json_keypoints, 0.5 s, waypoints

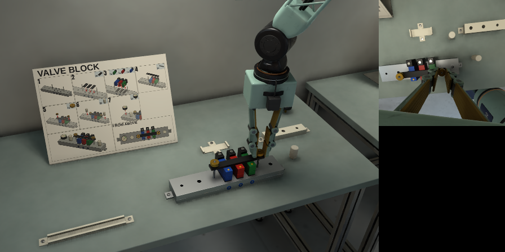R 417 -431 106, 0 1 -100, -97 25 0, 23. Camera 928 338 823, -29 -76 -58, -94 34 1
{"arm": {"points": [417.1, -432.0, 225.6, 438.1, -436.3, 105.6, 396.3, -425.8, 105.7]}}

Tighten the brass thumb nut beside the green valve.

{"arm": {"points": [416.3, -432.2, 225.6, 421.6, -440.6, 105.5, 411.5, -422.8, 105.6]}}
